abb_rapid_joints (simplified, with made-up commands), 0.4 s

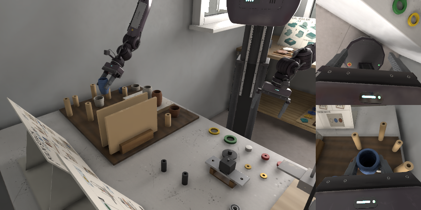R joints 21 86 -89 75 26 -2 105, 400 -657 842, 74 -20 -64, -26 -96 0, 51. L joints -42 32 -27 124 -5 -56 49, 214 114 789, 22 -19 -96, 5 -98 20, 110. Torso joints 817. Base. Camera 1228 82 1322, -78 -40 -49, -45 89 -1
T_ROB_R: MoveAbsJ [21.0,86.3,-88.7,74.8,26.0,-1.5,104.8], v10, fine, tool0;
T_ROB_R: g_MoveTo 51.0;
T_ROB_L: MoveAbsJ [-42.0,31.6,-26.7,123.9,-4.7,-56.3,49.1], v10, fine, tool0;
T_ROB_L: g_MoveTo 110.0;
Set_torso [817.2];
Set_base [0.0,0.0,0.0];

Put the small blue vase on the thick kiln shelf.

T_ROB_R: MoveAbsJ [14.3,90.9,-93.8,79.2,40.5,10.9,95.8], v200, fine, tool0;
T_ROB_R: g_MoveTo 43.2;
